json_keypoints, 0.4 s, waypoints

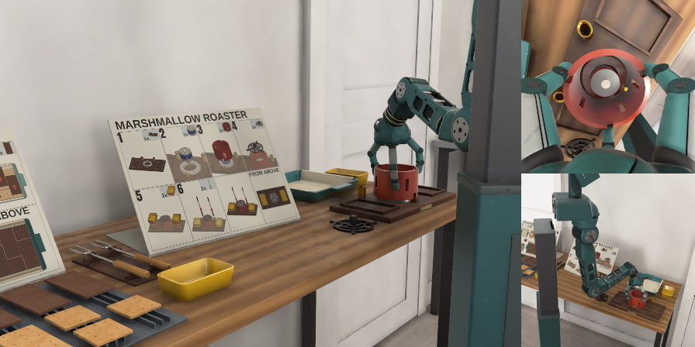R 461 103 84, 18 -17 -97, -71 -70 -1, 110, tips 0 -64 153, 54 31 153, -56 32 153. Base. Camera -1130 470 408, 98 -1 -20, -1 -100 0
{"arm": {"points": [439.8, 123.1, 199.9, 507.4, 148.5, 84.2, 415.3, 56.8, 83.2], "thumb": [0.0, -63.8, 153.3], "index": [53.7, 31.0, 152.6], "middle": [-55.6, 32.1, 152.7]}, "base": [0.0, 0.0, 0.000]}

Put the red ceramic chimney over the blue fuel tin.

{"arm": {"points": [438.6, 124.3, 190.9, 501.8, 143.0, 75.3, 419.7, 62.1, 74.8], "thumb": [0.0, -41.5, 152.4], "index": [18.8, 11.6, 146.7], "middle": [-21.5, 11.1, 148.7]}, "base": [0.1, 0.0, -0.001]}
